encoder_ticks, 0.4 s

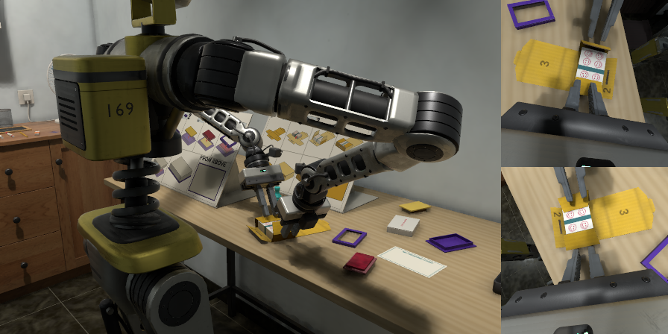R joints 73 49 -118 120 -133 28 15, 327 -70 37, 15 56 -81, 97 -26 0, 16. L joints 75 39 -111 100 -73 38 -61, 364 44 43, -15 -58 -80, -97 25 0, 16. Torso joints 485. Base. Camera -330 -755 461, 60 76 -27, 78 -62 -1
2877,2601,709,3417,533,2369,2218,16,2896,2487,788,3183,1220,2476,1356,16,485,0,0,2048

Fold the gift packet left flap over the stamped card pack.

2857,2583,716,3394,523,2366,2223,16,2893,2486,789,3177,1221,2477,1350,17,485,0,0,2048
